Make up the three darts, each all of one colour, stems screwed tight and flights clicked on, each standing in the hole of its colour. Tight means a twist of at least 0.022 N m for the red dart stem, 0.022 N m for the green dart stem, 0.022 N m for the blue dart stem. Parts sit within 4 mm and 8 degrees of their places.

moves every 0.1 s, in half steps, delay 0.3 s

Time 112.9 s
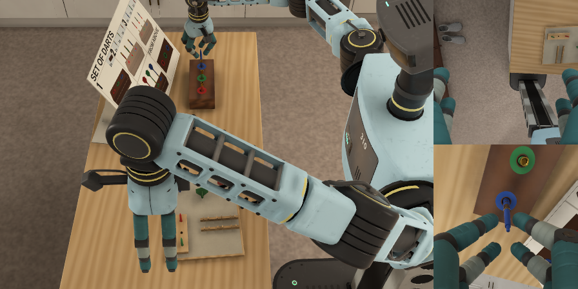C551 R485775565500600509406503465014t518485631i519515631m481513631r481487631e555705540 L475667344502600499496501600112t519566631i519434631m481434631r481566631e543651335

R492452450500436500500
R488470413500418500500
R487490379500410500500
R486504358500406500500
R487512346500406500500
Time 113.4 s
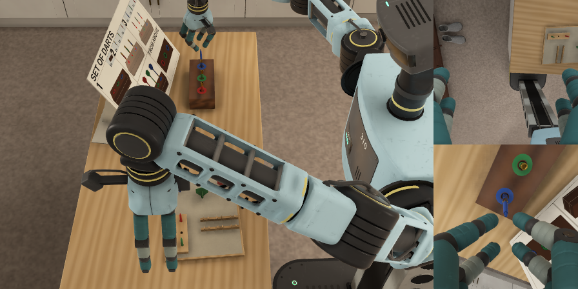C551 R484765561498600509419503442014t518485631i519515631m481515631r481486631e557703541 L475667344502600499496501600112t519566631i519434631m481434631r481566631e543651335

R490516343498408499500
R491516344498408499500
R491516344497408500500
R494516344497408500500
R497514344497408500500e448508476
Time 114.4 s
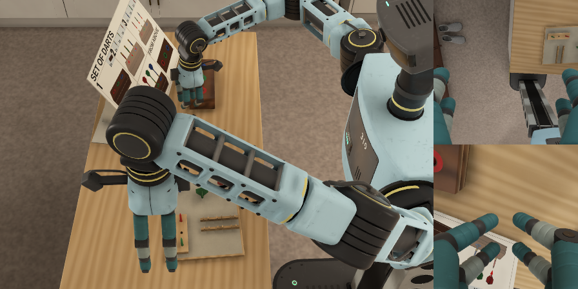C551 R476770505490600500536504407014t518485631i519515631m481515631r481486631e548705537 L475667344502600499496501600112t519566631i519434631m481434631r481566631e543651335

R506516349497404500500
R509518348497404500500
R510518349498404499500
R509518351499404502500
R508516353499404502500
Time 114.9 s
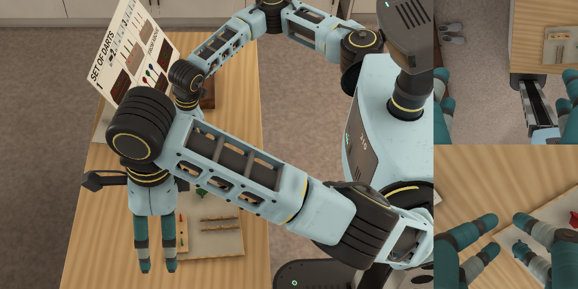C551 R474773472493600494588503453014t518485631i519515631m481515631r481486631e532708525 L475667344502600499496501600112t519566631i519434631m481434631r481566631e543651335

R505516356499404502500
R506516359499404502500
R507518360499404502500
R506516364499406502500
R505514381499418502500
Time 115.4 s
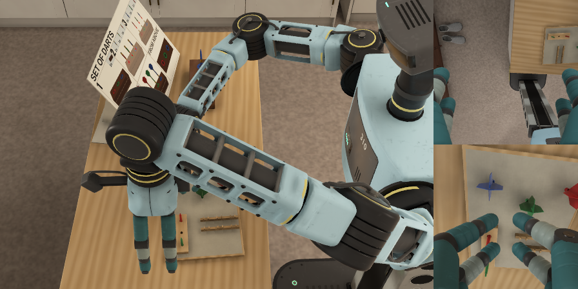C551 R473777437500600491597502524014t518485631i519515631m481515631r481486631e518712503 L475667344502600499496501600112t519566631i519434631m481434631r481566631e543651335

R504512406499432502500
R503508436499452502500
R502504463499470502500
R503500484499486502500
R501500496
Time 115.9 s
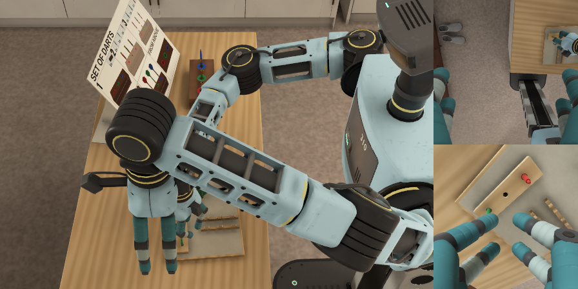C551 R474781407506600493562502579014t518485631i519515631m481515631r481486631e512714476 L475667343502600499496501600112t519566631i519434631m481434631r481566631e543651335

R502500501
hold
hold
hold
hold
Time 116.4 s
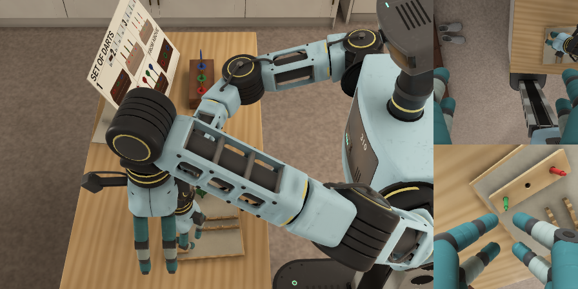C551 R474782401507600493550502587014t518485631i519515631m481515631r481486631e513714470 L475667343502600499496501600112t519566631i519434631m481434631r481566631e543651335

R502498504
R502500507
hold
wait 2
R499514502
R499528502
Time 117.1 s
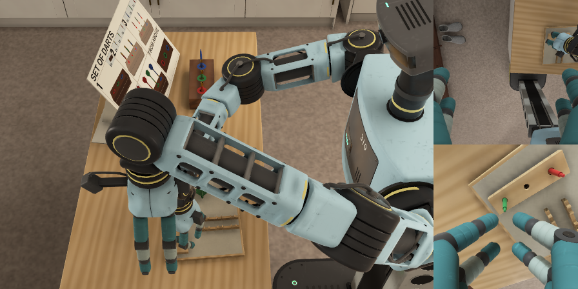C551 R474782402506600493550503586014t518485631i519515631m481515631r481486631e513714471 L475667343502600499496501600112t519566631i519434631m481434631r481566631e543651335

R499538502
R502536501
R502530501
R502520501
R502512501
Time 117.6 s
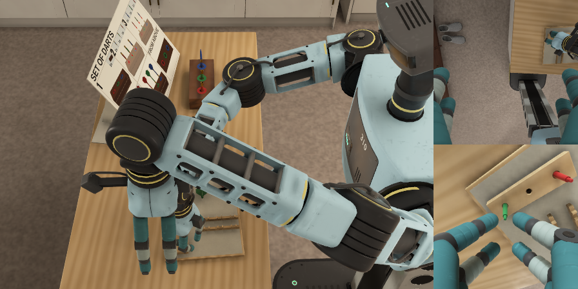C551 R473787402507600493550502586014t518485631i519515631m481515631r481486631e513716469 L475667343502600499496501600112t519566631i519434631m481434631r481566631e543651335

hold
hold
hold
R503498503
hold
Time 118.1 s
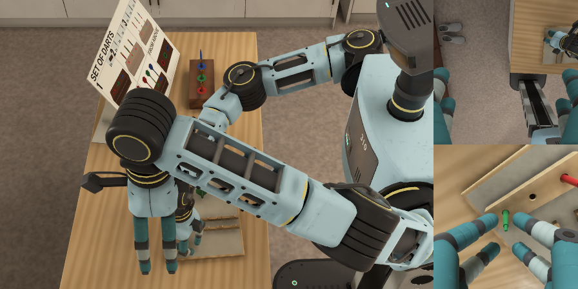C551 R473791401506600493550503586014t518485631i519515631m481515631r481486631e514718468 L475667343502600499496501600112t519566631i519434631m481434631r481566631e543651335

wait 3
Rt501504500i500495500m500496500r500504500
hold
Rt500504501i500495500r500504501
Rt500504500i500495499m500496500r500505500
Rt500505500i500495500r500505500
Rt500501500i500499500m500496501r500506500
Rm500496501
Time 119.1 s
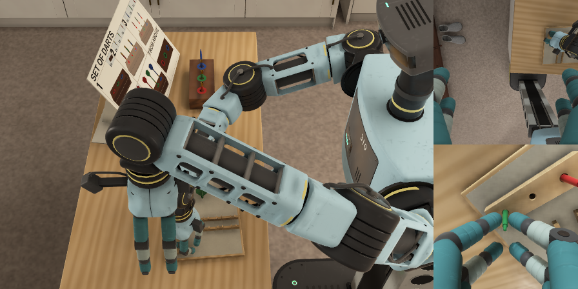C551 R473791401506600493550503586004t519489631i519510631m481511631r481490631e514718469 L475667343502600499496501600112t519566631i519434631m481434631r481566631e543651335

Ri500500499m500496500
Rt500504498i500494498m500497498r500504498
hold
Rt500504499
hold
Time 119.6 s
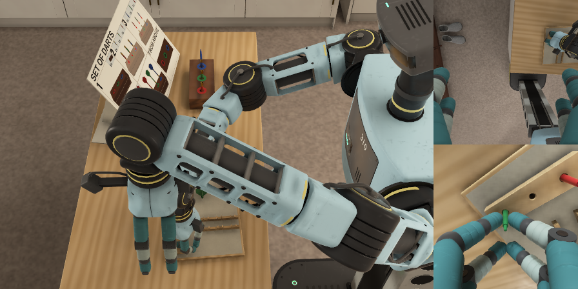C551 R473791401506600493550503586004t519490632i519510631m481508632r481494632e514718469 L475667343502600499496501600112t519566631i519434631m481434631r481566631e543651335

R503496503
R503492503
R502488501
R502482501
R502474501
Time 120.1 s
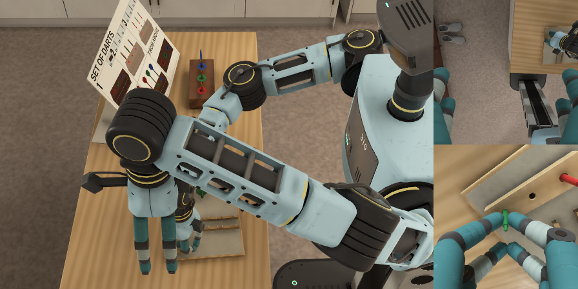C551 R473790401506600493550502586002t519491631i519509632m481508631r481495631e514718469 L475667343502600499496501600112t519566631i519434631m481434631r481566631e543651335

R502464501
R504448511500492500500
R506428528500480500500
R506422559500468500500
R511432596500458500500
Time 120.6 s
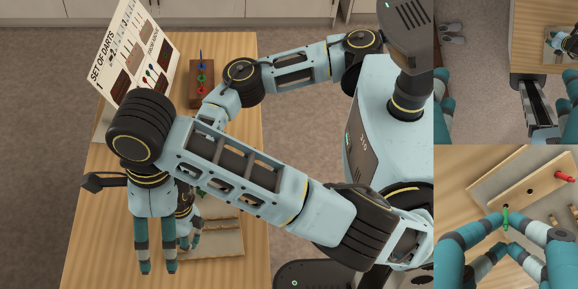C551 R473785401506600493550503586002t519491631i519509632m481508631r481495631e513716469 L475667343502600499496501600112t519566631i519434631m481434631r481566631e543651335

R511452627500454500500
R513472644501454498500
R514484649501456498500
R515490651503458497500
R514492649501458498500
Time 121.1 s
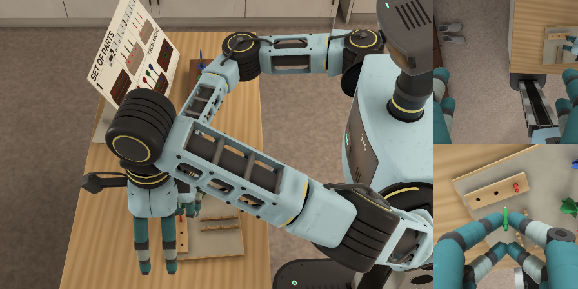C551 R475771420507600495523503597002t519491631i519509632m481508631r481495631e513709491 L475667343502600499496501600112t519566631i519434631m481434631r481566631e543651335

R514494649501458498500
R512494648501456498500
R512494651503458497500e564484587
R511494650503458497500
R511494650501458498500
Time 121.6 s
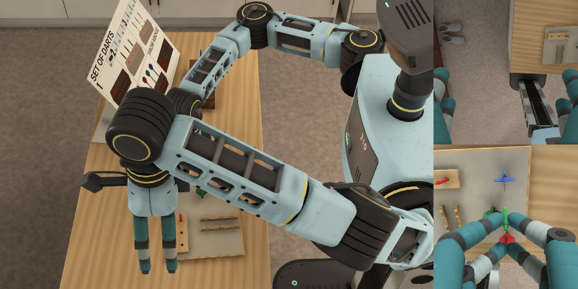C551 R479770451508600497491503600002t519491631i519509632m481508631r481495631e524707515 L475667344502600499496501600112t519566631i519434631m481434631r481566631e543651335

R511494650501456498500
R511494650501456498500
R510494647501458498500
R510494647503458500500
R509494646502458501500
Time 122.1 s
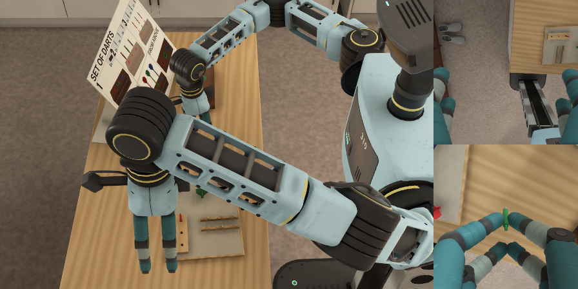C551 R481768480509600500463503593002t519491631i519509632m481508631r481495631e537705529 L475667344502600499496501600112t519566631i519434631m481434631r481566631e543650334

R508494647502458501500
R508494647503458500500
R508492647503456500500
R508490647503456500500
R508490647502456501500
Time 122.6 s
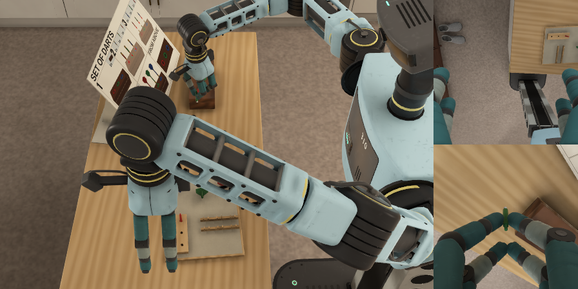C551 R484767512508600503436503577002t519491631i519509632m481508631r481495631e552703539 L475667344502600499496501600112t519566631i519434631m481434631r481566631e543651334

R507498632502458501500
R505508606503458500500
R502516571503466500500
R500518536503476500500
R500514510502486501500
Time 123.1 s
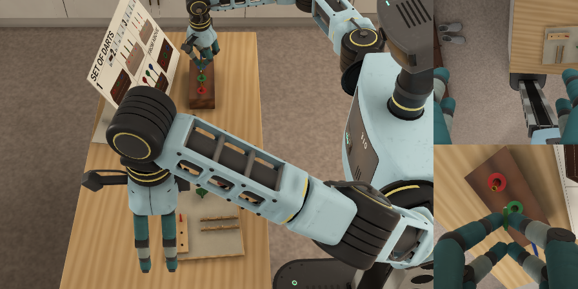C551 R486766543507600505415503552002t519491631i519509632m481508631r481495631e559703541 L475667344502600499496501600112t519566631i519434631m481434631r481566631e543651334

hold
hold
hold
hold
R501498498
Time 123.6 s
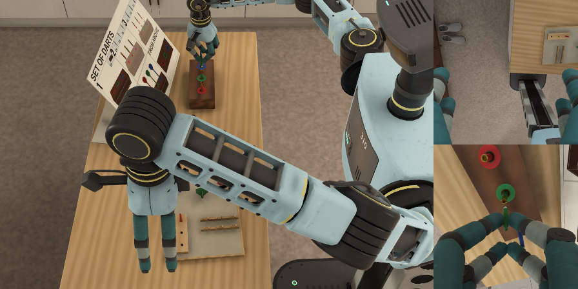C551 R487770550506600507408503539002t519491631i519509632m481508631r481495631e559703541 L475667344502600499496501600112t519566631i519434631m481434631r481566631e543651334

R501500496
R499506492
R499508489
R499508489
R499506492
hold
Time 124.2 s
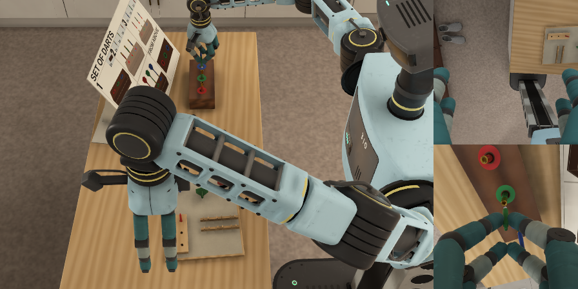C551 R486770549506600507408503539002t519491631i519509632m481508631r481495631e559703541 L475667344502600499496501600112t519566631i519434631m481434631r481566631e543651334

hold
R503498497
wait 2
R503496497
R504496495
R504498495
R503502497
R501504498
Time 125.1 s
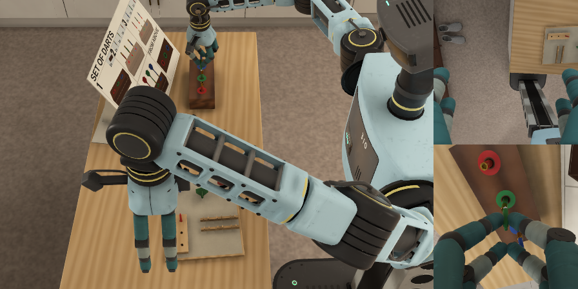C551 R486772548506600507408503539002t519491631i519509632m481508631r481495631e558704541 L475667344502600499496501600112t519566631i519434631m481434631r481566631e543651334

R501504498
hold
R504502498
hold
hold
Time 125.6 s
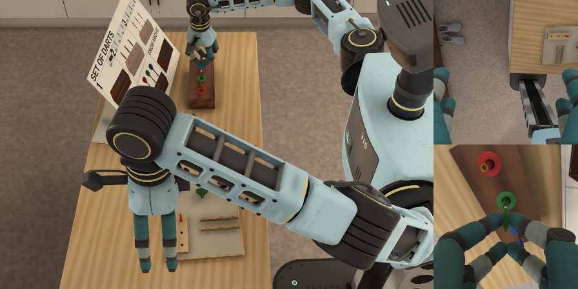C551 R486772548506600507408503539002t519491631i519509632m481508631r481495631e558704541 L475667344502600499496501600112t519566631i519434631m481434631r481566631e543651334

hold
R501498498
R503494500
hold
R503494503
R503498503
